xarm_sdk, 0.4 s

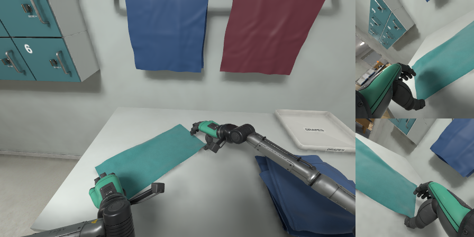R 624 -32 42, 24 23 -94, 68 65 34, 70, tips 15 5 124, 21 89 126, 4 89 125, -12 90 122, -28 92 108. L 363 235 43, 23 23 -95, -69 -65 -32, 70, tips 15 -4 124, 21 -89 126, 4 -89 125, -12 -90 122, -27 -90 109. Base. Head 6 31. Camera 135 9 531, 79 8 -61, 10 -100 -1
right.set_servo_cartesian([624.4, -32.5, 42.1, 160.3, 0.0, 133.8])
right.set_gripper_position(615)
right.move_thumb(14.9, 4.5, 124.3)
right.move_index(20.9, 89.1, 125.7)
right.move_middle(4.0, 89.0, 125.3)
right.move_ring(-12.4, 89.9, 121.6)
right.move_little(-27.7, 91.5, 108.4)
left.set_servo_cartesian([363.1, 234.6, 42.9, -161.1, 0.4, -46.7])
left.set_gripper_position(622)
left.move_thumb(15.2, -4.1, 124.2)
left.move_index(20.7, -89.2, 125.6)
left.move_middle(3.8, -89.5, 125.4)
left.move_ring(-12.5, -90.0, 121.6)
left.move_little(-27.1, -89.6, 109.0)
base.move(0.0, 0.0, 0.0)
head.move(5.7, 31.5)

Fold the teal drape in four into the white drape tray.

right.set_servo_cartesian([615.7, -37.2, 67.1, 167.7, -0.5, 126.6])
right.set_gripper_position(619)
right.move_thumb(15.0, 4.6, 124.3)
right.move_index(20.8, 88.9, 125.6)
right.move_middle(4.1, 89.0, 125.3)
right.move_ring(-12.4, 90.0, 121.6)
right.move_little(-27.8, 91.3, 108.5)
left.set_servo_cartesian([379.6, 243.9, 69.0, -169.7, 0.5, -55.2])
left.set_gripper_position(623)
left.move_thumb(15.0, -3.5, 124.0)
left.move_index(20.5, -89.3, 125.5)
left.move_middle(4.0, -89.5, 125.3)
left.move_ring(-12.3, -89.2, 121.8)
left.move_little(-27.5, -91.3, 108.4)
base.move(0.1, 0.2, 0.0)
